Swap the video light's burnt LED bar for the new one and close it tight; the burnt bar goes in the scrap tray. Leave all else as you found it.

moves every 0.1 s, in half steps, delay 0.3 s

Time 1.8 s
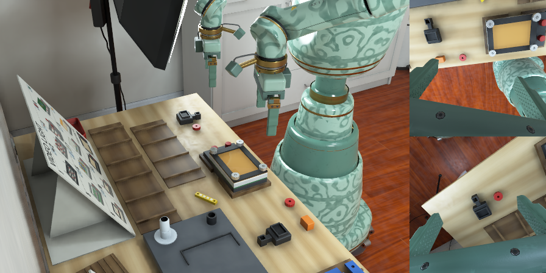C534 R502664571501600500509500400110e510592641 L531644479500600500491500600110e593557459

hold
B499501501
B498504503
B496509506
L501500498 B493514510
B490518513
R504498498 B488522515
B486526518
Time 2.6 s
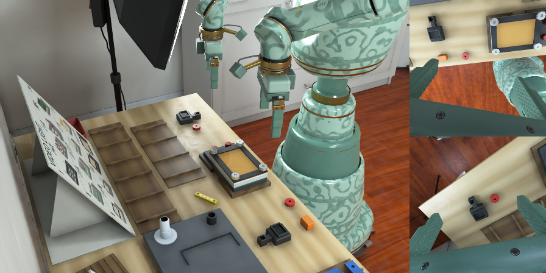C534 R503664568501600500510500401110e511592638 L534644476500600500489500599110e595557458

B485529520
B483531522
B481534524
B481536525
B480537526
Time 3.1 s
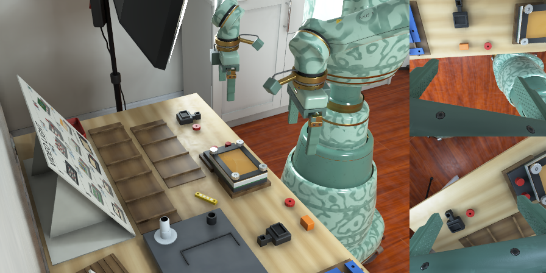C534 R514664549501600500517500401110e516592621 L551644460500600500483500599110e612557446

B479538527
B479538527
B480537527
B480536526
B481535524
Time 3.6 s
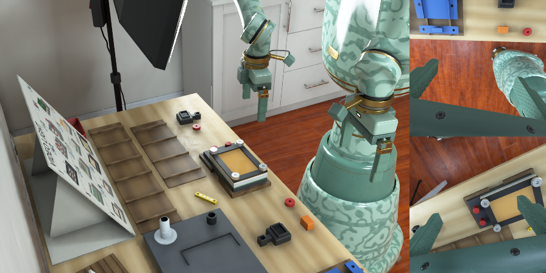C534 R532664522501600501526500403110e527592595 L577644437500600500474500596110e639557430

B483533523
B484530521
B485527519
B487524517
B490520514
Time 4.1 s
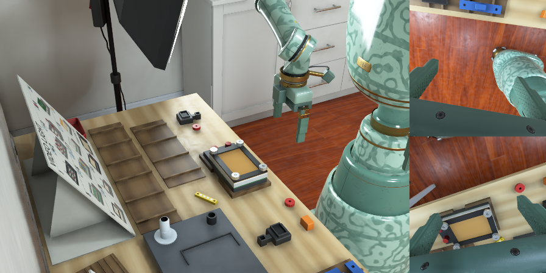C534 R552664499500600501535500406110e540592570 L604644418500600500465500594110e666557416

B492515510
B494511507
B497506505
hold
hold
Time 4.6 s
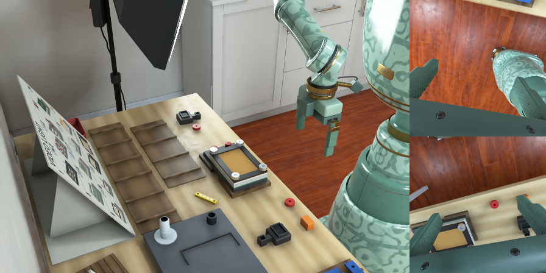C534 R564664486500600501540501408110e549592556 L620644408500600500460500592110e684557409

hold
hold
hold
hold
R504500499498500497500
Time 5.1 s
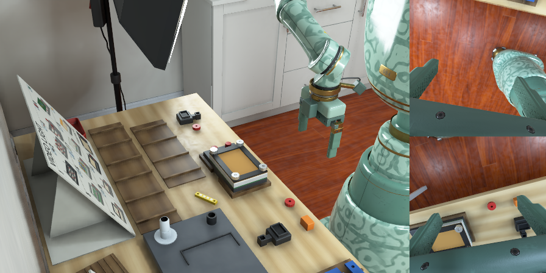C534 R565664485501600501540500408110e551592554 L622644408500600500459500591110e687557408

R514500495494500492500
R526500491492500486500e499508506
R538500485488500479500e499510508
R548498478483500473500e499514513
R557492474478502466500e497520517
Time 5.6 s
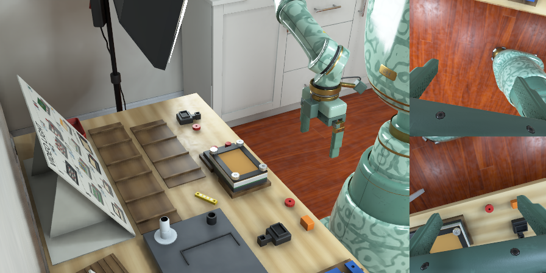C534 R567664485505600498540496408110e550593555 L622644408500600500459500591110e687557409

R563482467475504461500e498524521
R566472462469508456500e499530526
R566458455462512451500e500532532
R561442451459518446500e500536534
R548424446458524444500e501538536
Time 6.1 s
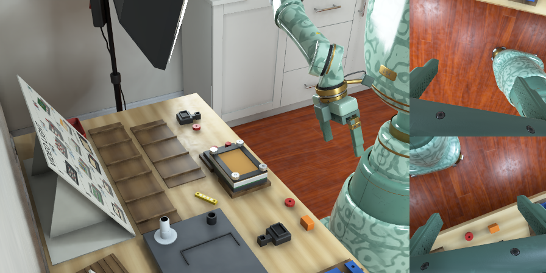C534 R581662477533592480533469411110e550597558 L622644408500600500459500591110e687557409

R526410444457532440500e505542538
R500398446456542438500e507542544
R470392450456550435500e510544549
R435392461459558436500e513546552
R400404473463568435500e515546556
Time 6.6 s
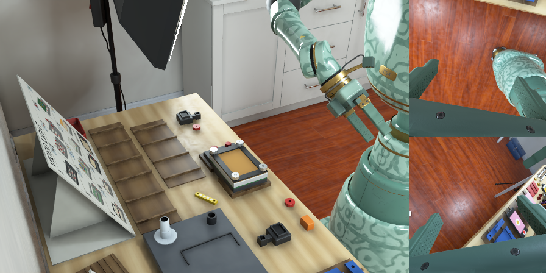C534 R593643463561553440488432428110e550606566 L622644408500600500459500591110e687557409

R365424491471574435500e518544556
R340452514479578436500e524544557
R323484538489582437500
R319522563498584435500e529542561
R328556589508582435500e531540561
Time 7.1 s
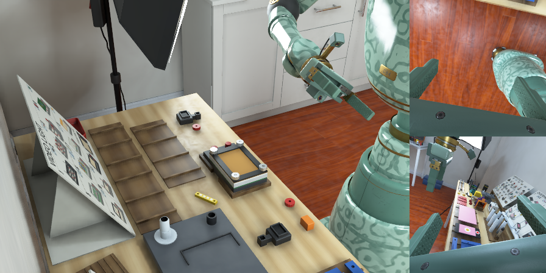C534 R568619456527499404420444478110e553616579 L622644408500600500459500591110e687557409

R345588613519578437500e533534563
R372614631527572439500e534528562
R403630646533568440500e535524559
R427634663537562439500e537522559
R447626680539556440500e540520563
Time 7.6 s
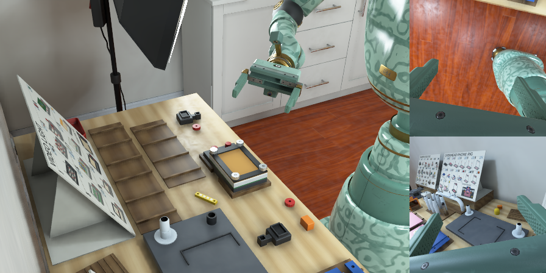C534 R524632477456512411410494543110e559625596 L622644408500600500459500591110e687557409

R468614690540550442500e543518563
R494600691539542445500e543512560
R519584681539532448500e544506557
R537566668537522449500e540502553
R547550656532514452500e537500548
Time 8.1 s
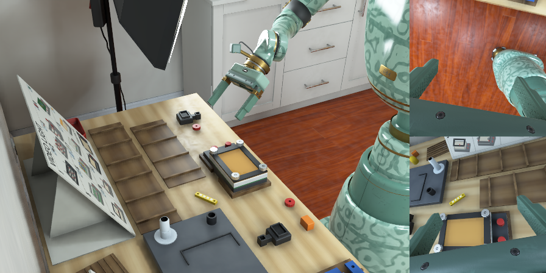C534 R510661517440561448442512581110e569630613 L622644408500600500459500591110e687557409

R553534639529508457500e534496547
R555520625526504461500e529492541
R552508610523500467500e526492536
R547502597520496469500e520490532
R543496580516494474500e517490527
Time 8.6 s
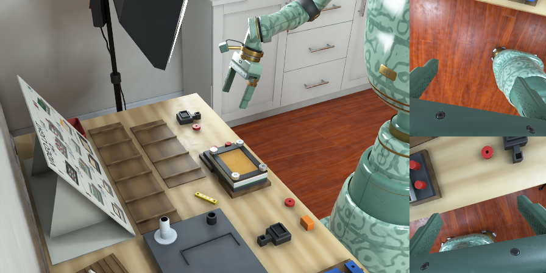C534 R520678563471594483463505593110e580631628 L622644408500600500459500591110e687557409

R536492568512494479500e515490524
R530492555510494483500e511492519
R521492544508494487500e508492514
R515494531506496491500e504494509
R510496517504498495500e502496506
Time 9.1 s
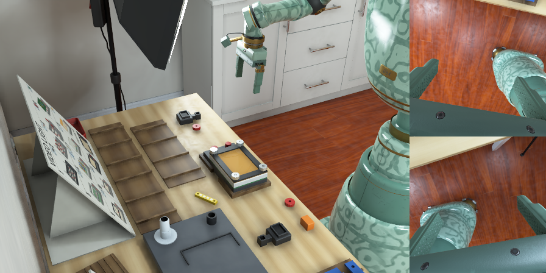C534 R532677586494600496459501591110e587628637 L622644408500600500459500591110e687557409

Re500498503
R501498502502500499500
hold
hold
hold
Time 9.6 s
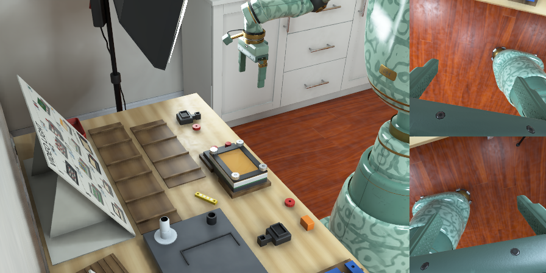C534 R534676591500600500457500590110e588627640 L622644408500600500459500591110e687557409

L500500500
L500504503501504502500
L500512503504510502500
L497518507507516503500e503532498
L495526511508522504500e510546497
L492534513508530504500e505554497
R501500502 L490540520511536505500e500562497
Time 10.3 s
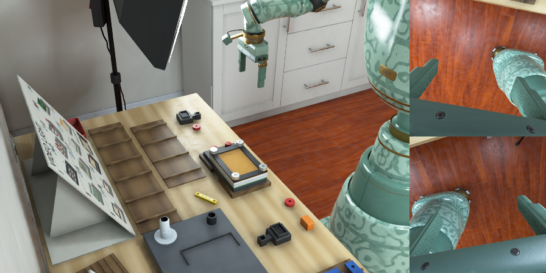C534 R534676591500600500457500590110e588626639 L622645408499600500462499592110e687558408

L484548529513542508500e500570500
L475552537515550511500e494574502
L468558548515558514500e483584504
L457560560514566517500e474590509
L450562575517574520500e463594514
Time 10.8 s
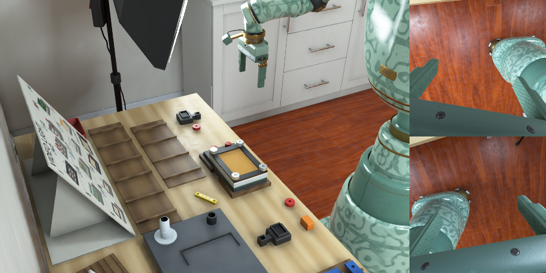C534 R534676591500600500457500590110e588626640 L619655413496599511492488599110e688573408

L440558587516580523500e451594518
L432554600515588528500e436594524
L424546611513594532500e423588530
L418538623513600535500e411580537
L416528634511606539500e398570543
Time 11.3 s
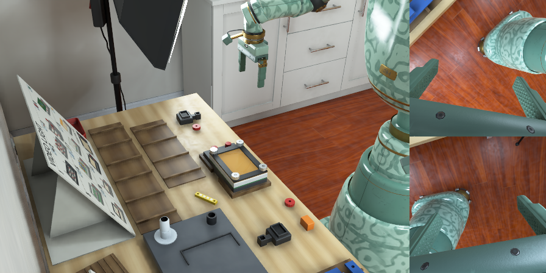C534 R534676591500600500457500590110e588626639 L607671430494595530555478581110e679598411

L416516641509610543500e390558549
L422506645508614546500e388546556
L430498643507616547500e385532563
L438492640504618546500e386518567
L447488636501618546500e388506570
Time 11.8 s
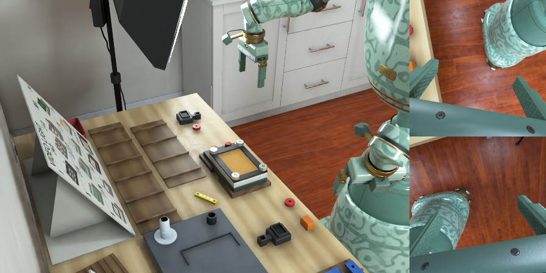C534 R534676591500600500457500590110e588626639 L585681464500590544600501498110e654618422

L457486629500616544500e395496573
L466484618496614542500e404486576
L472482606494610539500e414478576
L477480595494606536500e423472575
L480480586492600533500e432470570
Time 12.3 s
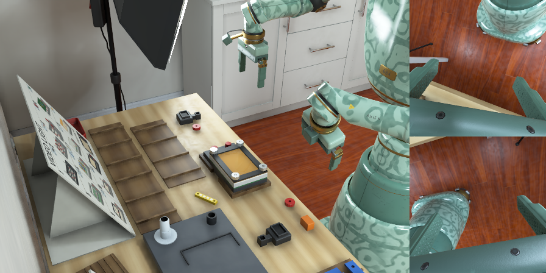C534 R534676591500600500457500590110e588627639 L569680501512591541536534413110e623622440

L484480573489594530500e443468568
L485480562487586527500e452466564
L487482554486578522500e461466560
L490484544487568519500e468470552
L491484536489558515500e475472545
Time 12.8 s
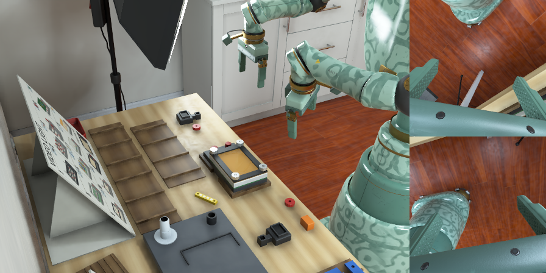C534 R534676591500600500457500590110e588627640 L563676524513597522447526420110e603615460

L491486529489548513500e481476538
L494490522490536510500e485482530
L496492515493524507500e490488520
L497494507497514502500
L500496503498506501500
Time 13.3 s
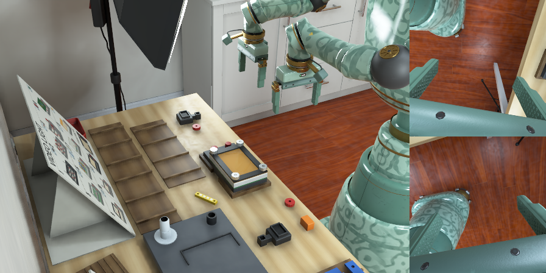C534 R534676591500600500457500590110e588626639 L560671537503600504404504472110e595607474

hold
hold
hold
hold
R500498500 L500498500
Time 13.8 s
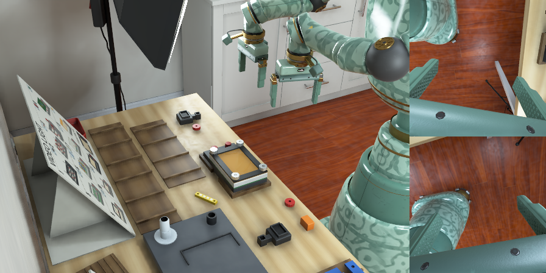C534 R534676591500600500457500590110e588627640 L559670540500600500401500485110e593605477

Re497504502 Le497504495
R500498500e493508507 Le493508493
Re490510510 Le490510493
R500496497e488510511 Le490512493
Re487512512 Le489514491
R500498500e483512514 L502498499e486514490
Re482512516 Le483516490
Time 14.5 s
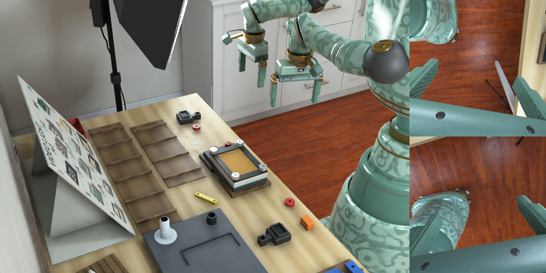C534 R534676591500600500457500590110e587628641 L559670540500600500401500485110e592607476

R500498500e478510518 Le481516491
Re477510519 Le481516491
Re478508518 Le480516492
R500498500e478508518 Le480516492
Re477506516 Le480516492
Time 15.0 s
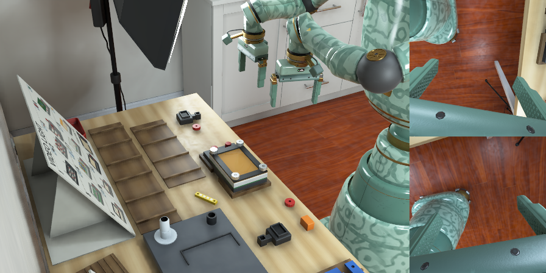C534 R534676591500600500457500590110e582631644 L559670540500600500401500484110e588611474

Re477504516 Le480514492
Re479502515 Le480514492
Re479502515 Le481514494
Re480502514 L502500499e481512494
Re482502513 Le481512494
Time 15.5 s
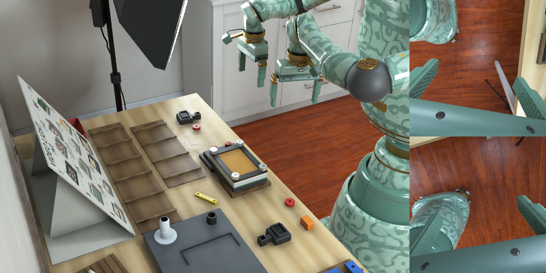C534 R534676591500600500457500590110e576633649 L559670540500600500401500484110e583615472

R499500498498500501500e482500513 Le480512497
Re484500512 L500500500e480512497
Re486500508 Le483508497
Re489500505 Le489506498
L501500502
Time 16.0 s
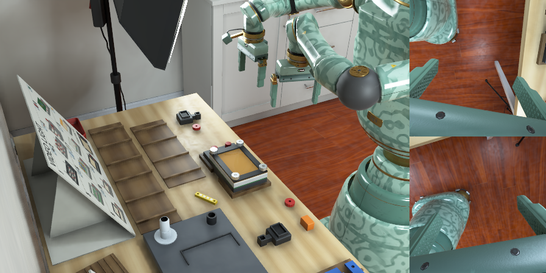C534 R534676591499600500457500590110e571634652 L559670540500600500401500484110e578619470

Re496502501 L503502500e494504499
hold
hold
hold
hold
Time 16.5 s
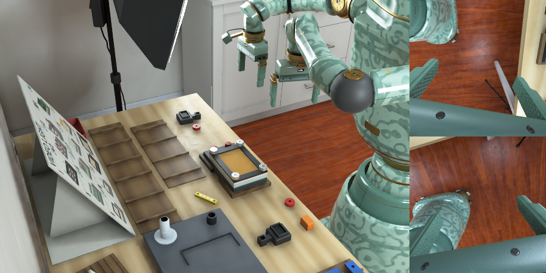C534 R534676591499600500457500590110e569633654 L559670540500600500401500484110e575620470

hold
hold
hold
B502500500
B506500500
B510501501
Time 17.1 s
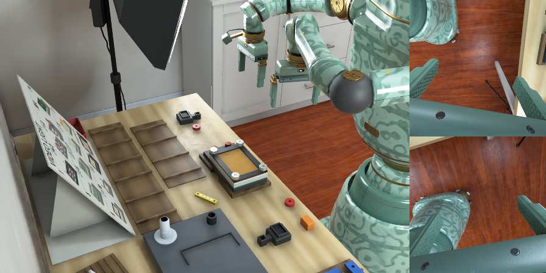C534 R534676591500600500457500590110e568634654 L559670540500600500401500484110e575620469

B513501501
B517500501
B520500501
B522501501
B524501501
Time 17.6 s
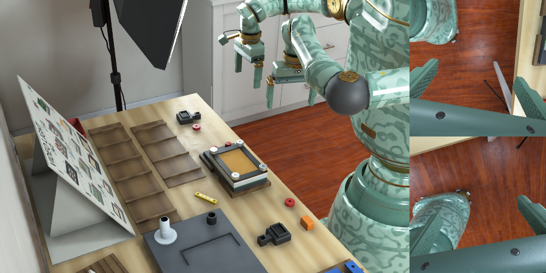C534 R531676589500600500457500590110e565634652 L556670538500600500401500484110e571620468

B526501502
B527501502
B528501501
B528501501
B527501502
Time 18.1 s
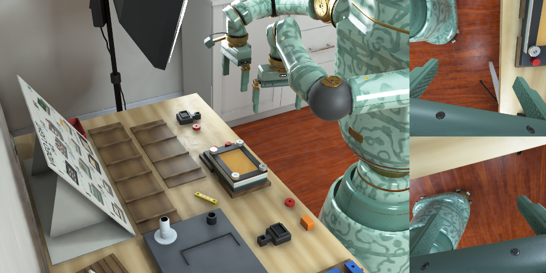C534 R520676583500600500456500590110e553634647 L545670532500600500401500484110e561620462

B526500502
B525500501
B523501501
B521501501
B518501501
